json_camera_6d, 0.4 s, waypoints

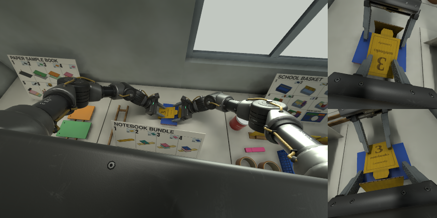R 69 27 872, -71 26 65, 11 -88 47, 99. L -5 18 870, 70 41 59, -12 88 -46, 50. Base. Head 9 62. Camera 823, 0 -47 -88
{"right": {"position": [0.069, 0.027, 0.872], "rotation": [-0.695, -0.403, -0.596, 0.108, -0.878, 0.467], "gripper": 0.099}, "left": {"position": [-0.005, 0.018, 0.870], "rotation": [0.703, -0.251, -0.665, -0.124, 0.878, -0.463], "gripper": 0.050}, "base": [0.000, 0.000, 0.000], "head": [0.149, 1.081]}

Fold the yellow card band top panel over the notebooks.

{"right": {"position": [0.069, 0.027, 0.873], "rotation": [-0.696, -0.402, -0.595, 0.108, -0.878, 0.467], "gripper": 0.099}, "left": {"position": [-0.012, 0.018, 0.872], "rotation": [0.703, -0.250, -0.666, -0.123, 0.879, -0.460], "gripper": 0.050}, "base": [0.000, 0.000, 0.000], "head": [0.149, 1.081]}
